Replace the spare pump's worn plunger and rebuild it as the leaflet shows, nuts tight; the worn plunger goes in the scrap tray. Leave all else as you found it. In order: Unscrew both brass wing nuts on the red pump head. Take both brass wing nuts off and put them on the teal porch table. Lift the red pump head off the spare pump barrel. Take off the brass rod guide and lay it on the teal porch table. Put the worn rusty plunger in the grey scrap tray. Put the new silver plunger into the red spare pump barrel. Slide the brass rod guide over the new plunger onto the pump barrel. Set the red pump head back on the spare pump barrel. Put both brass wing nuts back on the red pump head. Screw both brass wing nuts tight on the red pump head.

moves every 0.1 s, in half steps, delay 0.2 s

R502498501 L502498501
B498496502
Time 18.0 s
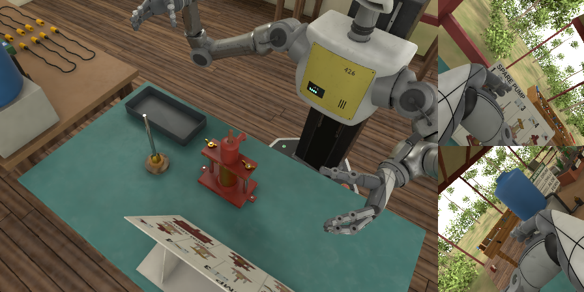C552 R451626466492514401400503509104t509490633i525612635m507613635r489613631e484702536 L558644329400506508507487599104t509510633i525388635m506387635r489387631e680683330

B493486506
B487473512
B482461518
B479452522
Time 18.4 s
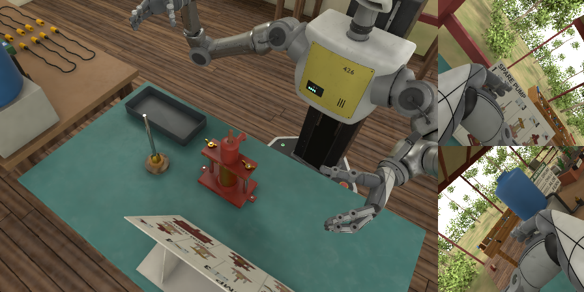C552 R449626467494515401400503507104t509490633i525612635m507613635r489613631e481702540 L559644333400506506506486599104t509510633i525388635m506387635r489387631e681683337

B477448523
B476447524
B477450523
B481458519
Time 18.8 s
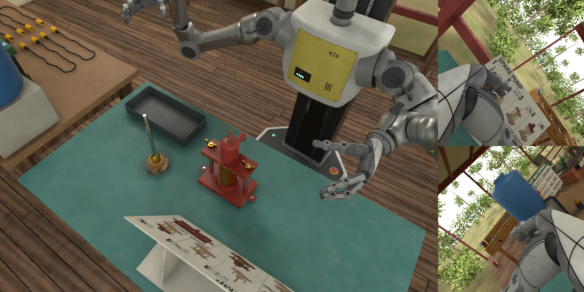C552 R439626479501514401400503500104t509490633i525612635m507613635r489613631e467702552 L559644353400506499499487599104t509510633i525388635m506387635r489387631e680683364

B486468514
B491481509
hold
hold
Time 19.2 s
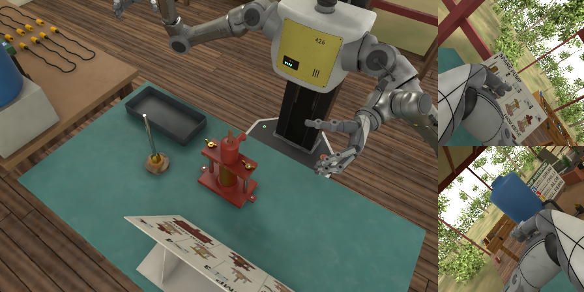C552 R433627486505514401400503495104t509490633i525612635m507613635r489613631e457702560 L558644365400506495494487599104t509510633i525388635m506387635r489387631e679683382

hold
L501498504
hold
hold
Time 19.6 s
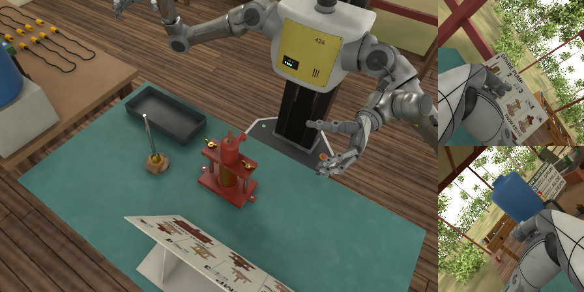C552 R433626485505514401400503495104t509490633i525612635m507613635r489613631e457702560 L558644364400506495494487599104t509510633i525388635m506387635r489387631e679683382

hold
hold
Li499500500m500504500
Li497500500m499525496r499517501
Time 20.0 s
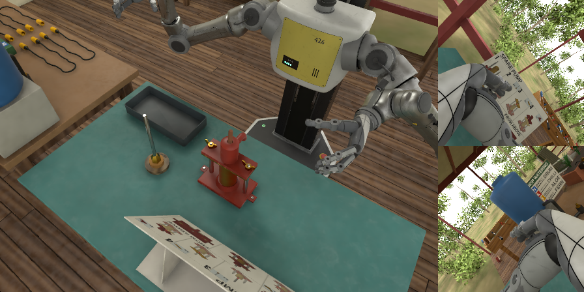C552 R433626486505514401400503495104t509490633i525612635m507613635r489613631e457702560 L558644365400506495494487599104t509510633i525388635m506387635r489387631e679683382

Li494500500m499554477r499546491
Li493500500m500554459r500565460
Lm501531456r501546444
Lm501511474r502518456
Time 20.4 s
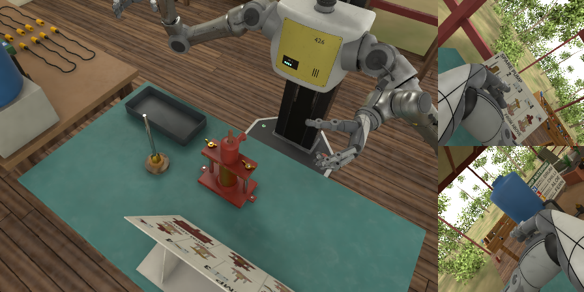C552 R433626486505514401400503495104t509490633i525612635m507613635r489613631e457702560 L558644365400506495494487599079t509510633i519388634m505442611r488439617e679683382

hold
Lm500502494r500500494
hold
Ri499500500m500496500 Lm500500497
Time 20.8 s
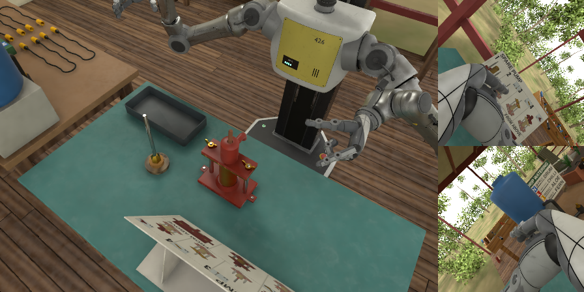C552 R433626486505514401400503495104t509490633i525612635m507613635r489613631e457702560 L558644365400506495494487599073t509510633i517389635m506453583r489457573e679683382

Ri497500500m499475496r499483501
Ri494500500m499446477r499454491
Ri493500499m500445459r500436460
Rm501469456r501454444
